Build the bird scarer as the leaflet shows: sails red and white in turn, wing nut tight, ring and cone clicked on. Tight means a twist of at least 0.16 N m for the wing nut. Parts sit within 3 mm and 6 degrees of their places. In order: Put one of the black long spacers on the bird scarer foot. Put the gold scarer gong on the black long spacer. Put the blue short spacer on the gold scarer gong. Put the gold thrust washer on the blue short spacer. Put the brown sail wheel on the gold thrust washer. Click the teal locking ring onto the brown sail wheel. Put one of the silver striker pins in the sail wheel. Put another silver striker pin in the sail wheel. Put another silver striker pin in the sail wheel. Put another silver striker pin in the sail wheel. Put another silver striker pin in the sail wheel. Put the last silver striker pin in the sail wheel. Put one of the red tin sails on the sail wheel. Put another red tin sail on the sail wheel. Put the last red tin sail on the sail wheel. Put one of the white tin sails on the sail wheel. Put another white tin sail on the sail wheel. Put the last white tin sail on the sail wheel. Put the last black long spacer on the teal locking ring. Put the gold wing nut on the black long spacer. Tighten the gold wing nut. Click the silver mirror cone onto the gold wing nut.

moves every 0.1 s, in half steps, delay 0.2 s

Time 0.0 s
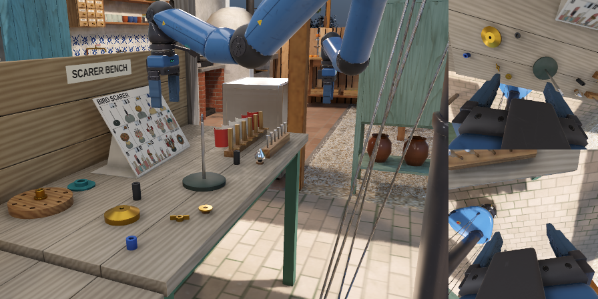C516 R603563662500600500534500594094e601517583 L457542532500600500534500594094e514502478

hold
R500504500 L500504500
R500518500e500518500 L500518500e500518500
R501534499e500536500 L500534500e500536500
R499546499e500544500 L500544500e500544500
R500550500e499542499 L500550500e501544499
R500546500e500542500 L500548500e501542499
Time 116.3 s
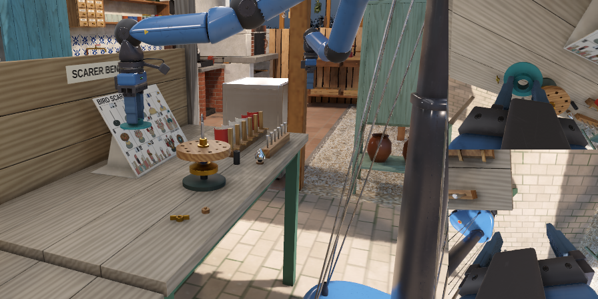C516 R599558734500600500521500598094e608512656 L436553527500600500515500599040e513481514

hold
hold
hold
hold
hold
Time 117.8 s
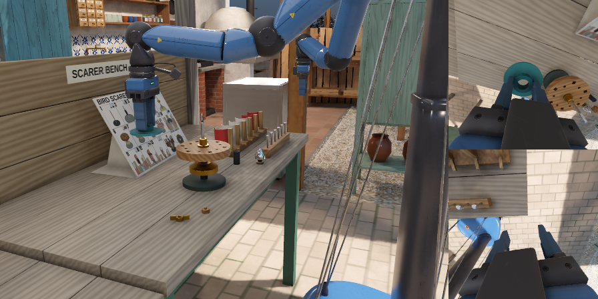C516 R585565716500600500528500596062e605520640 L448556515500600500530500595040e527500507

R450530438498510501491 L545514452500516500500
R450530438500508500500 L541514454499516498500
R448530436500508500491 L541512454499516498500
R451536436499508503500 L541512454500516500500
R459542444499506503500 L543512453500516500500
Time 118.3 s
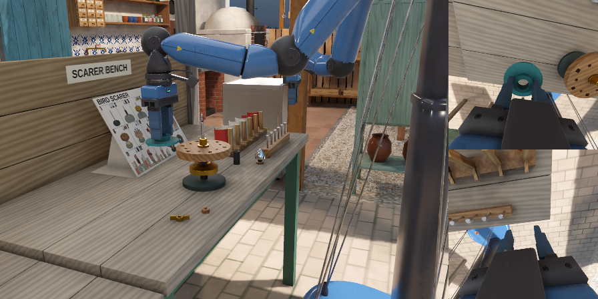C516 R571573698501600500537500593036e605524626 L460559502500600500544500590040e539510501

R473548465500504500500 L543512453500516500500
R485548486 L540510455500514500500
R492534496 L533508463499512498500
R495520496 L526506470499510498500
R496510498 L517504479500508500500
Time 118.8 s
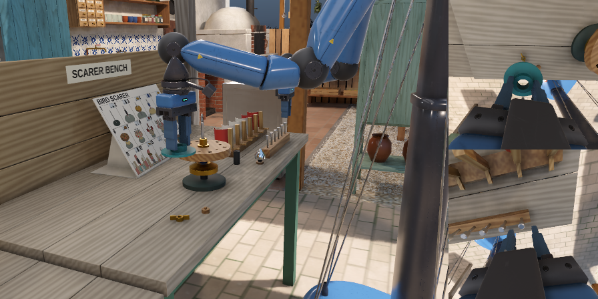C516 R565585689501600500540500592036e605525621 L471562490500600500557500582040e549516497

R499506498 L510502486
L504500495500502500500
L502500499
R500498500
hold
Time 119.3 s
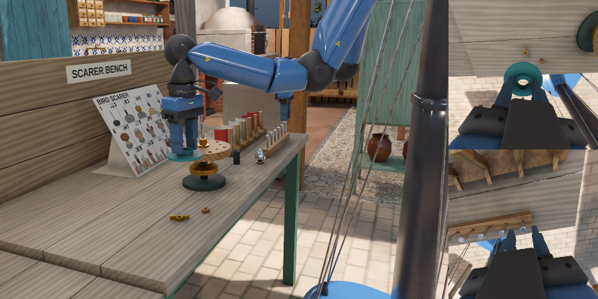C516 R564587689500600500540500592036e605525620 L474563486500600500560500580040e552517496

R500500500
R500502500
R499506498
R499508498
R499512498
R500516500
R501516502
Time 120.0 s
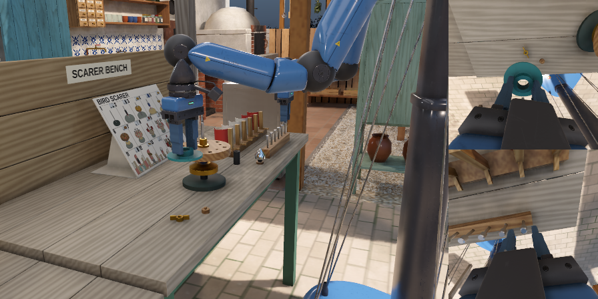C516 R564588689500600500540500592036e605525620 L474563486500600500560500580040e552517496

R501514502
R500510500
R500506500
R499504498
hold
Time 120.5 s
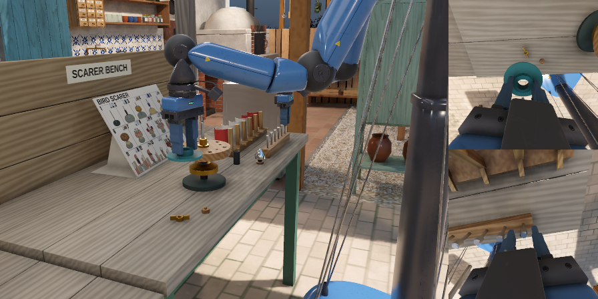C516 R564592689500600500540500592036e605525621 L474563486500600500560500580040e552517496

R500502500
R501502502500500500471
hold
hold
hold
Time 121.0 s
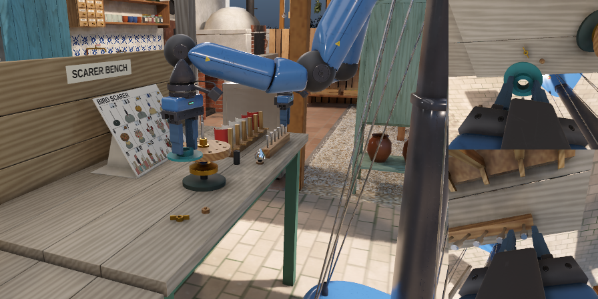C516 R564593689500600500540500592036e605525621 L474563486500600500560500580040e552517496

hold
hold
hold
hold
R502486499
R502470499
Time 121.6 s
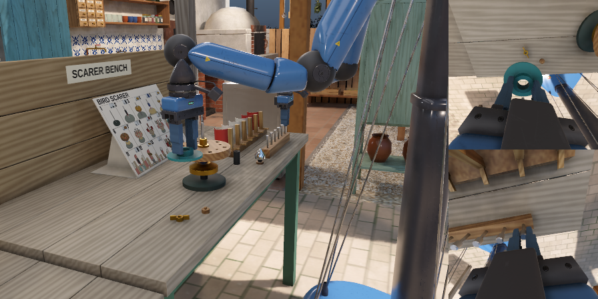C516 R564593689500600500540500592015e605525621 L474563486500600500560500580040e552517496

R500452500
R497436499
R496420498
R498410494
R489416481
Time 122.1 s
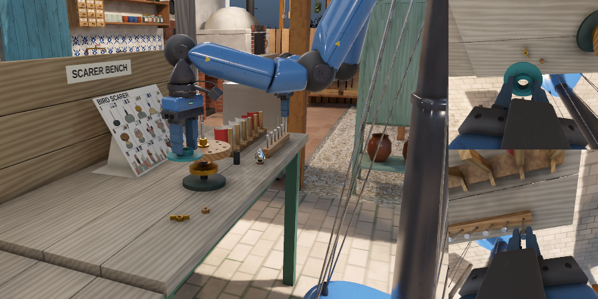C516 R563578689500600501540499592015e605525620 L474563486500600500560500580040e552517496

R475430464
R457458445
R442482431
R440494427498498501500
R444496427
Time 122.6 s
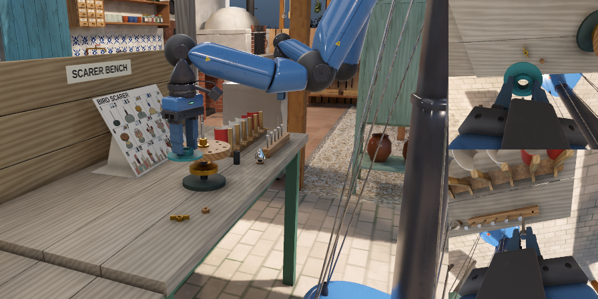C516 R554562677501600501540499592015e604526618 L474563486500600500560500580040e552517496

R444492427
R440490427
R440490427498498501500
R443488428
R441490429
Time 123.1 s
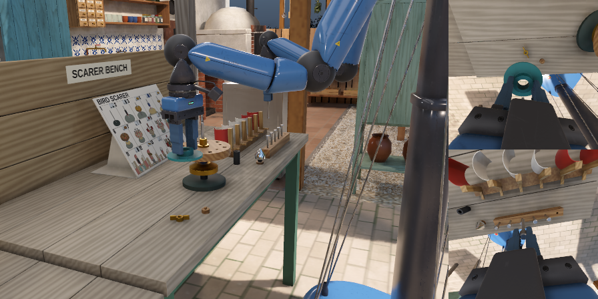C516 R539560656500600500538500592015e602526614 L474563486500600500560500580040e552517496

R440494427
R440494427500498500500
R438490428
R440490427
R440492427498498501500
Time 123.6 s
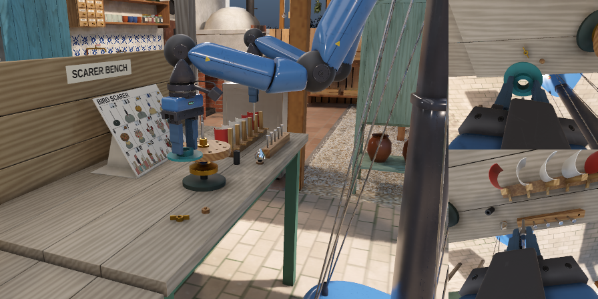C516 R522558636501600501537499593015e595525613 L474563486500600500560500580040e552517496

R441494429
R445492431
R445490431
R441488429
R441486429498498501500
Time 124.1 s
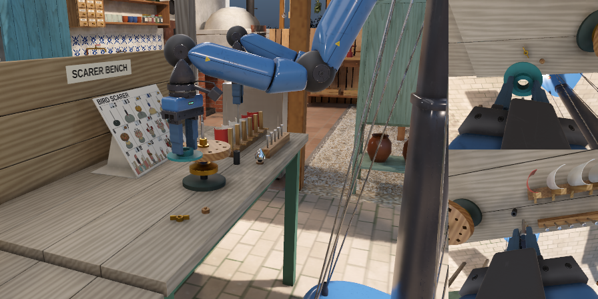C516 R507556615500600501537499593015e583521609 L474563486500600500560500580040e552517496

R443486428
R442488426
R440488424
R443488425500498500500
R443486425
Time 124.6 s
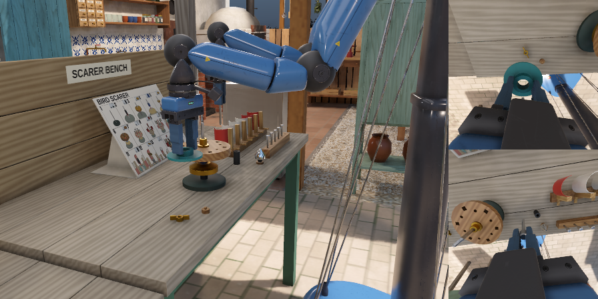C516 R490553595500600500536500593015e567514602 L474563486500600500560500580040e552517496

R442488426
R441492429
R443496432499498503500
R448504439
R465522461
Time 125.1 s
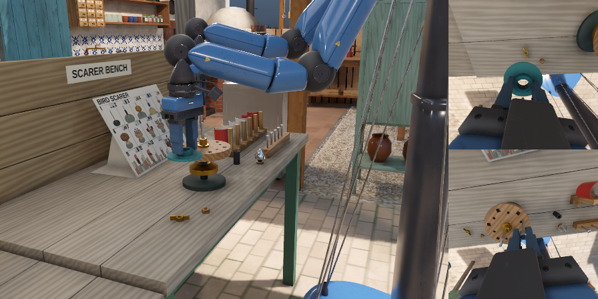C516 R475551574501600501535499594015e552501592 L474563486500600500560500580040e552517496

R483538485498500501500
R493534497
R498520501
R500512500
R502508499
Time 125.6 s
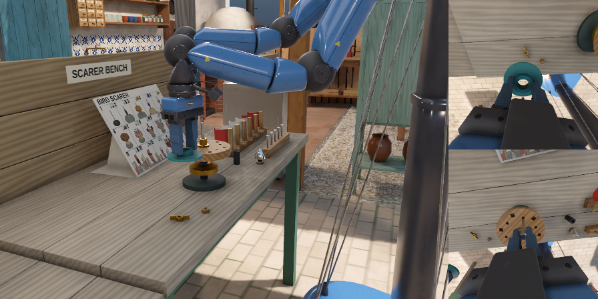C516 R469558568500600500534500594015e547495589 L474563486500600500560500580040e552517496

hold
hold
hold
hold
hold
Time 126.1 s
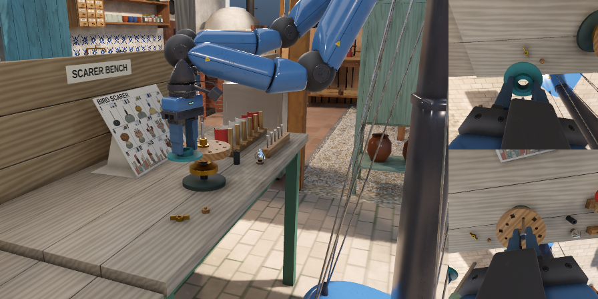C516 R469559568500600500534500594015e547495589 L474563486500600500560500580040e552517496

hold
hold
R503498501
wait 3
R500502500
R502506499
R502508499
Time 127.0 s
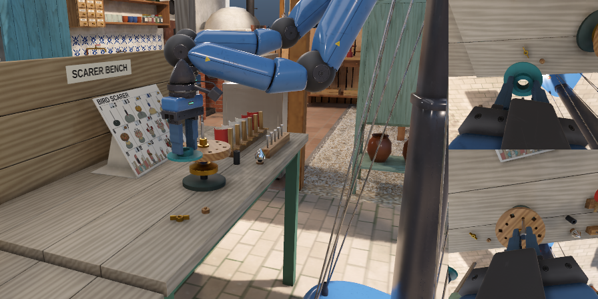C516 R470559568500600500534500594015e547495589 L474563486500600500560500580040e552517496

R500510500
R500510500
R500510500
R500510500
R500510500
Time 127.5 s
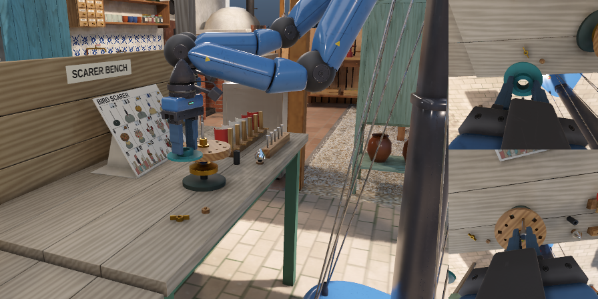C516 R470562568500600500534500594015e547495589 L474563486500600500560500580040e552517496

R503510501
R501508502
R500510500
R500510500
R502508499
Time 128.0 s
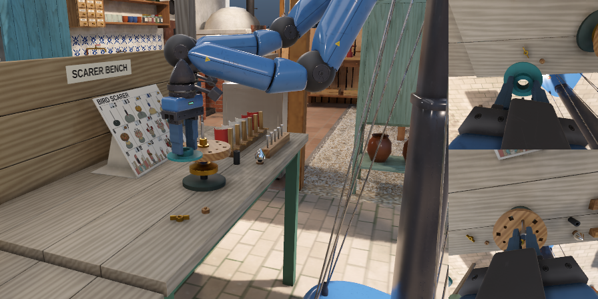C516 R470565568500600500534500594015e546494589 L474563486500600500560500580040e552517496

R502510499
R500510500
R500510500
R502510499
R502510499
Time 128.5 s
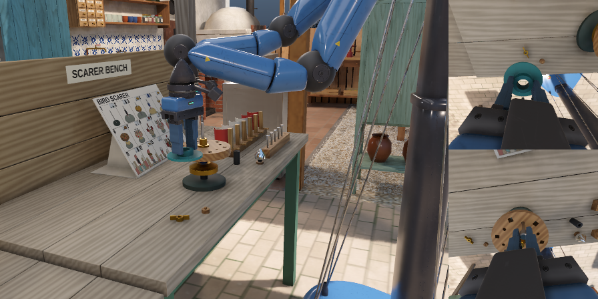C516 R470568568500600500534500594015e545493588 L474563486500600500560500580040e552517496

R500510500
R500510500
R499508498
R499508498
R499508498
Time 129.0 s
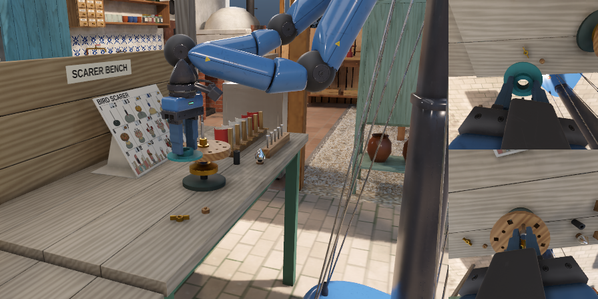C516 R470571568500600500534500594015e544492588 L474563486500600500560500580040e552517496

R500510500
R500510500
R501510502
R501508502
R500510500
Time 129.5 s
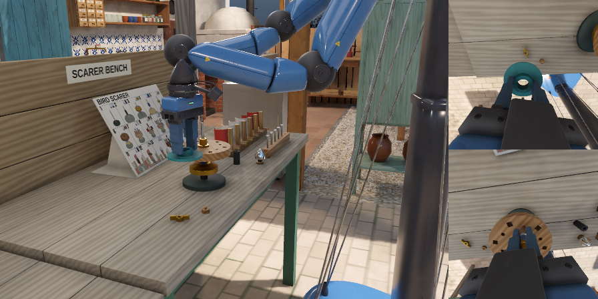C516 R470574568500600500534500594015e543489587 L474563486500600500560500580040e552517496

R500510500
R502510499
R500510500
R501508502
R501504502
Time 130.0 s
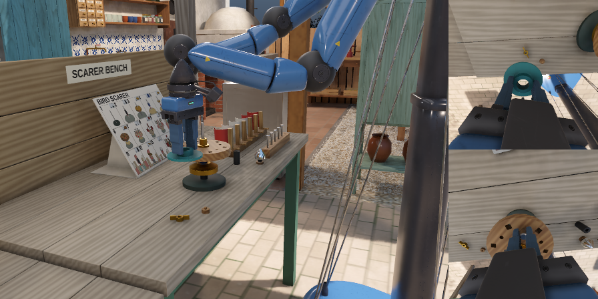C516 R470577568500600500534500594015e540485587 L474563486500600500560500580040e552517496

R503504501
R502500499
hold
hold
hold
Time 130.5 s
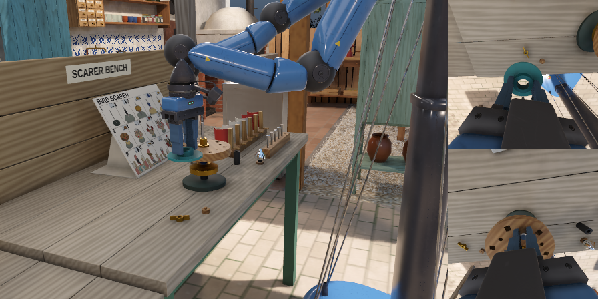C516 R470579568500600500534500594015e539484586 L474563486500600500560500580040e552517496

hold
R502500499500500500514
hold
hold
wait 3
R498492501500500500506
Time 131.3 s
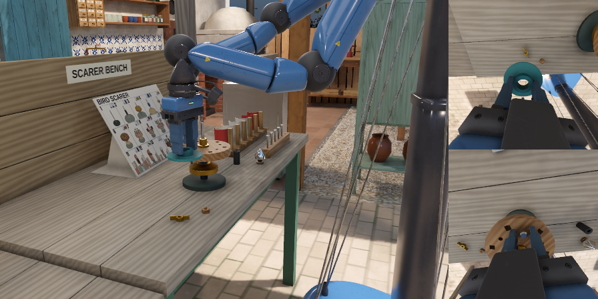C516 R470579568500600500534500594029e539484586 L474563486500600500560500580040e552517496

R498478501
R501460504
R505442507
R515444521
R535464547
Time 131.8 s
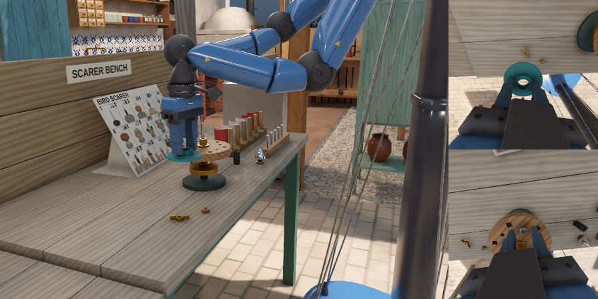C516 R470570568500600500534500594035e545493588 L473563486500600500560500580040e552517496

R551484567
R560498576
R563506578500502500500
R564510575
R565510572501502497500
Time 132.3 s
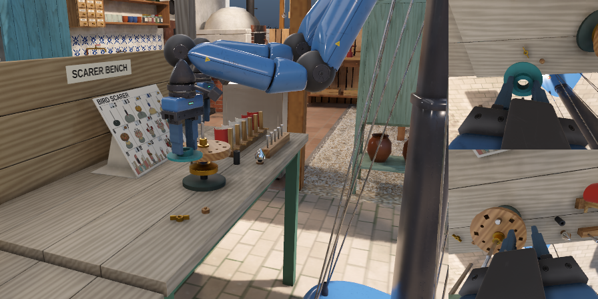C516 R483566586499600500535501594035e562511598 L474563487500600500560500580040e552517496

R566510571
R565510572
R564510575
R562508576502502499500
R563506573
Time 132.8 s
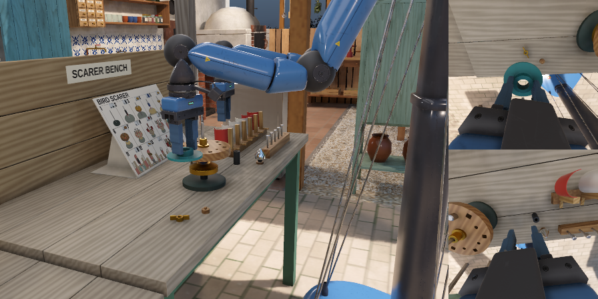C516 R500569606500600500536500593035e580520607 L474563486500600500560500580040e552517496

R562506569500502500500
R564510568
R562512569
R561510570
R560506573502502499500
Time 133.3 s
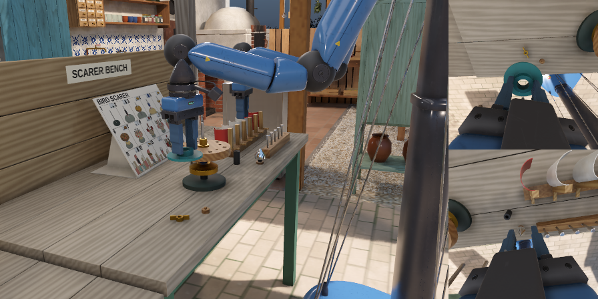C516 R518571627500600499537501593035e595525611 L474563486500600500560500580040e552517496

R563504573
R563504573
R563504573502502499500
R560506573
R557508572
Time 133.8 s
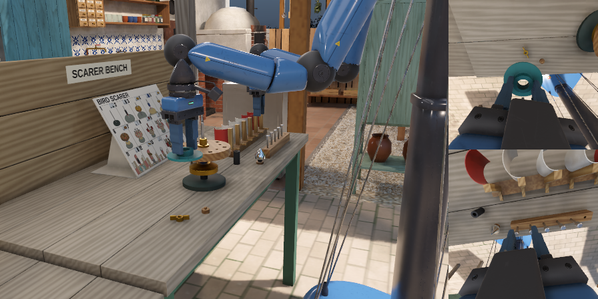C516 R535572647500600500538500592035e605526611 L474563486500600500560500580040e552517496

R557508572
R559508571500502500500
R559514571
R558524569
R549532556
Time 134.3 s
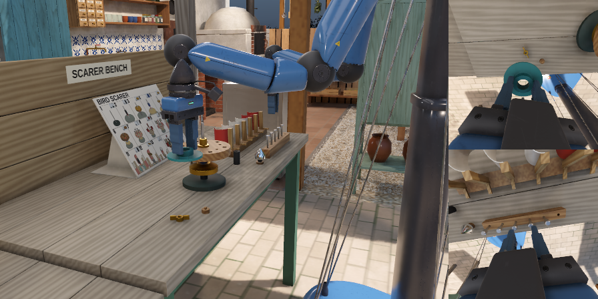C516 R551575667500600499539501592035e608526612 L474563486500600500560500580040e552517496

R533544538
R518542522
R507528510
R502514503
R502508503
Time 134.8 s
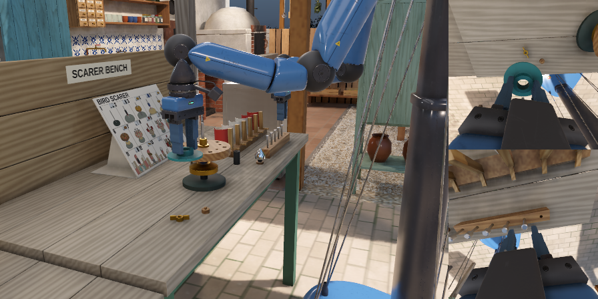C516 R559585677500600499539501592035e608526614 L474563487500600500560500580040e552517496

R501504502
hold
R500500500
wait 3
R502502499500502500505
R502506499
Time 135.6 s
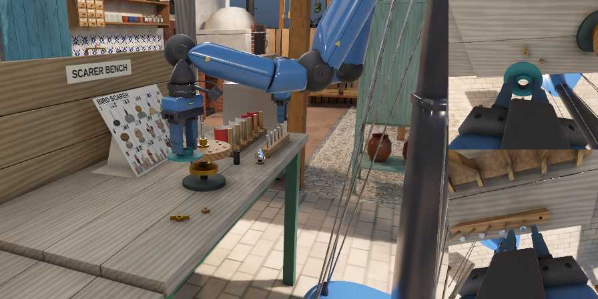C516 R559586677500600500539500592035e608526614 L474563486500600500560500580040e552517496

R500510500
R500514500
R500516500500498500504
R500518500500498500497
R500516500
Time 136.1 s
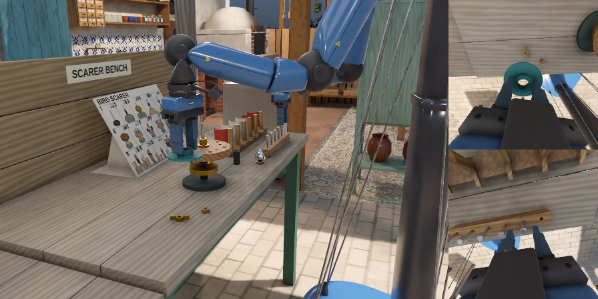C516 R559590677500600500540500592040e608526614 L474563486500600500560500580040e552517496

R502510499
R502506499
R502504499
R500502500
R500502500
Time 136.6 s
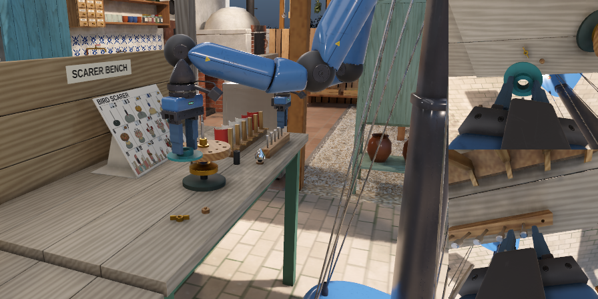C516 R559592677500600500539500592037e608526614 L474563486500600500560500580040e552517496

R500500500500500500471
hold
hold
hold
hold
hold
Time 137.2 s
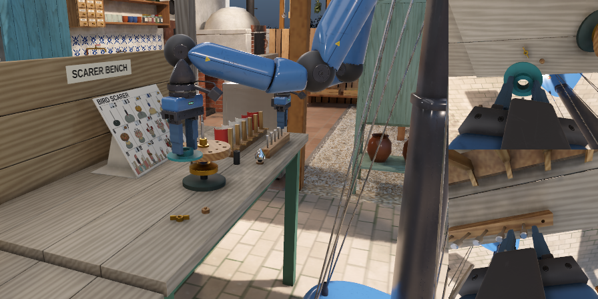C516 R559593677500600500539500592024e608526614 L474563486500600500560500580040e552517496

hold
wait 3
R500488500
R500472500
R502452499
R502436499
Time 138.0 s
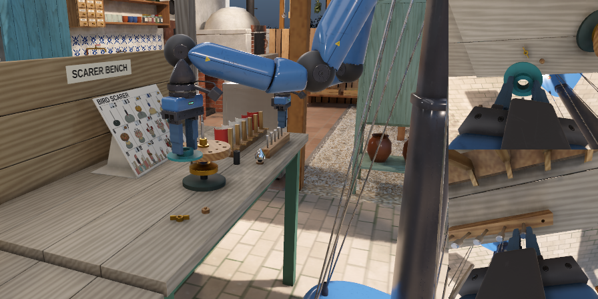C516 R559591677500600500539500592015e608526614 L474563486500600500560500580040e552517496

R503424498
R502418496500502500500
R489422484500504500500
R470434467500506500500
R455456446500510500500
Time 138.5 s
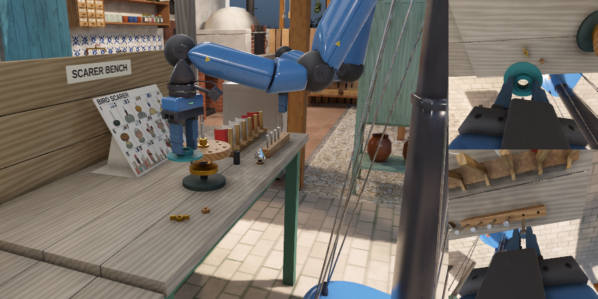C516 R559571676500600500541500591015e608526614 L474563486500600500560500580040e552517496

R447474430499512498500
R445482424499514498500
R445486424498514501500
R444488427499514503500
R443490428498514501500
